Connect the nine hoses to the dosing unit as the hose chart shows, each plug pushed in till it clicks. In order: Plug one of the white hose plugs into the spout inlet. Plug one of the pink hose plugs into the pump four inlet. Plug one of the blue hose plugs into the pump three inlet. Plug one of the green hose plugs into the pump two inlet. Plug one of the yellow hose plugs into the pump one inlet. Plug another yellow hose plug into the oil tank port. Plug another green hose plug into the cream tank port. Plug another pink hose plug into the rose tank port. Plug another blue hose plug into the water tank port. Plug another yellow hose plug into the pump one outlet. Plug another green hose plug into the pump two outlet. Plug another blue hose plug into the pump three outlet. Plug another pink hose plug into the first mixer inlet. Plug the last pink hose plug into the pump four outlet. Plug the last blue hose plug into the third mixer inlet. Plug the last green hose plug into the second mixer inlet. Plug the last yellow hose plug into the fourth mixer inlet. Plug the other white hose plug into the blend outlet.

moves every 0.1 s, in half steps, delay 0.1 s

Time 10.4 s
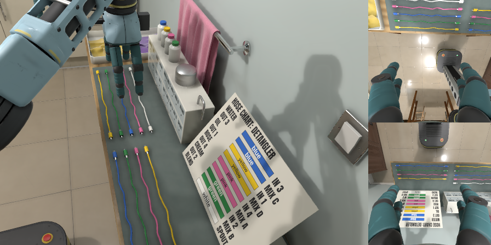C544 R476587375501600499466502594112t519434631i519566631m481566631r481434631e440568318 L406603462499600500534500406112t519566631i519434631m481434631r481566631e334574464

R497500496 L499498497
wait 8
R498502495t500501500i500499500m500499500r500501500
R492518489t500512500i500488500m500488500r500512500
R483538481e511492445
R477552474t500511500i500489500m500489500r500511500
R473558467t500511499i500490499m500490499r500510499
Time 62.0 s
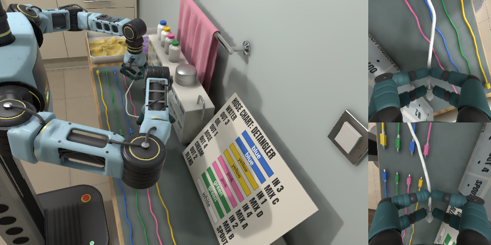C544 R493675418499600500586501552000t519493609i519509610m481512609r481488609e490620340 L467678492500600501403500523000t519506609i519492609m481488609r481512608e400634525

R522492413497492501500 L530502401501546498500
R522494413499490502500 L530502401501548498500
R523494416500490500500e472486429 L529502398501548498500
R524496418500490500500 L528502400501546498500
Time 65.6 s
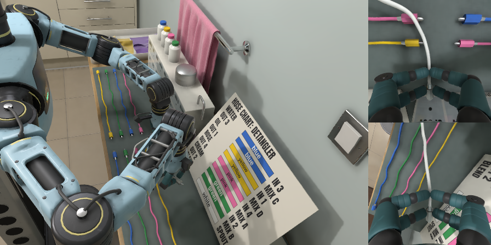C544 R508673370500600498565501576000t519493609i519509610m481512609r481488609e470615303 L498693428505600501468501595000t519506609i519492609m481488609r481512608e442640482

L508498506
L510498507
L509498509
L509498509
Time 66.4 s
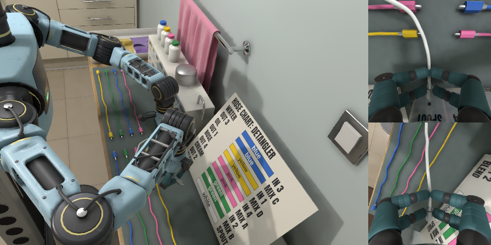C544 R508673370500600498565501576000t519493609i519509610m481512609r481488609e470615303 L502693430505600501469501595000t519506609i519492609m481488609r481512608e442639481

L505498503
L504498502
L503498504
L503498504
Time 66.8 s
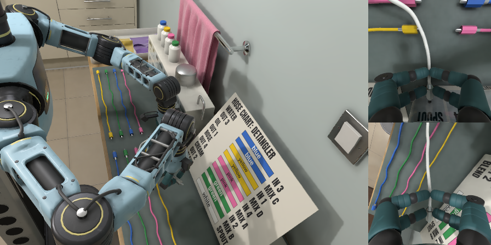C544 R508673370500600498565501576000t519493609i519509610m481512609r481488609e470615303 L503693430506600502469500595000t519506609i519492609m481488609r481512608e443638480

L503498504
L503498504
L505496504
L505496503
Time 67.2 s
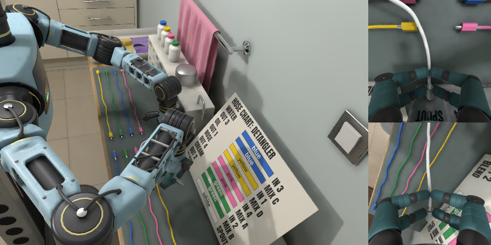C544 R508673370500600498565501576000t519493609i519509610m481512609r481488609e470615303 L504693431506600501469500595000t519506609i519492609m481488608r481512608e443638479

L505498503
L505500504
L497500501
hold
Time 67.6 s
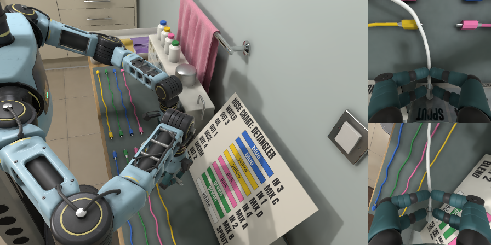C544 R508673370500600499565501576000t519493609i519509610m481512609r481488609e470615303 L505693431506600502469500595000t519506609i519492609m481488608r481512608e443637479

hold
hold
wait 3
L498500504
L501500503
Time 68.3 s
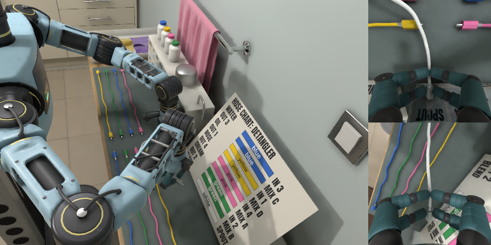C544 R508673370500600498565501576000t519493609i519509610m481512609r481488609e470615303 L505693431506600502468500595000t519506609i519492609m481488608r481512608e443638479

L503500504
L505498504
L503498504
hold
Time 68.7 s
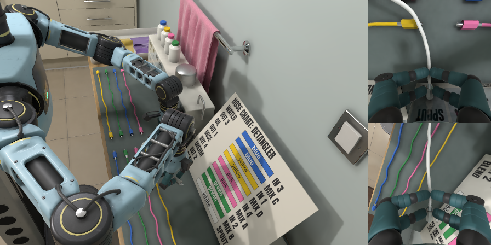C544 R508673370500600499565501576000t519493609i519509610m481512609r481488609e470615303 L505693431506600502469500595000t519506609i519492609m481488608r481512608e443637479

hold
L499500502
L497500501
hold
L496500503
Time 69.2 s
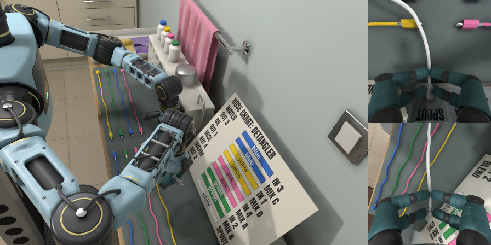C544 R508673370500600498565501576000t519493609i519509610m481512609r481488609e470615303 L505693431506600502469500595000t519506609i519492609m481488608r481512608e443638479

L494498504
L497498505r500494497
hold
L501500503
